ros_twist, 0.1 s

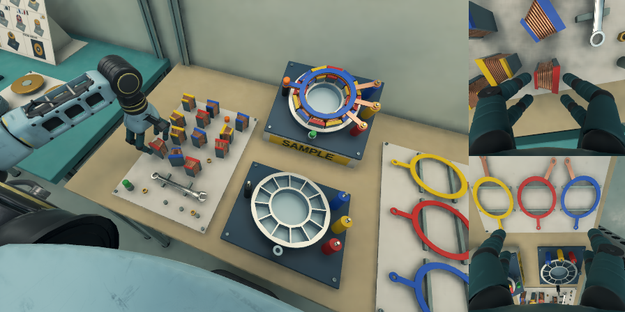R 413 -340 1131, 0 0 -100, -100 0 0, 112, tips 19 -66 131, 19 66 131, -19 66 131, -19 -66 131. L 392 395 934, 0 0 -100, -98 22 0, 43, tips 19 30 131, 19 -30 131, -19 -29 131, -19 29 131. Base. Camera 118 27 1443, 51 21 -83, 38 -93 0

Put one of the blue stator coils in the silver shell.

right_twist: {linear: {x: 0.000, y: 0.000, z: 0.000}, angular: {x: 0.00, y: 0.00, z: 0.00}}
right_gripper: {position: 0.112}
right_thumb: {thumb_x: 0.000, thumb_y: 0.000, thumb_z: 0.000}
right_index: {index_x: 0.000, index_y: 0.000, index_z: 0.000}
right_middle: {middle_x: 0.000, middle_y: 0.000, middle_z: 0.000}
right_ring: {ring_x: 0.000, ring_y: 0.000, ring_z: 0.000}
left_twist: {linear: {x: 0.000, y: 0.000, z: 0.000}, angular: {x: 0.00, y: 0.00, z: 0.00}}
left_gripper: {position: 0.032}
left_thumb: {thumb_x: 0.000, thumb_y: 0.000, thumb_z: 0.000}
left_index: {index_x: 0.000, index_y: 0.000, index_z: 0.000}
left_middle: {middle_x: 0.000, middle_y: 0.000, middle_z: 0.000}
left_ring: {ring_x: 0.000, ring_y: 0.000, ring_z: 0.000}
cmd_vel: {linear: {x: 0.000, y: 0.000}, angular: {z: 0.00}}
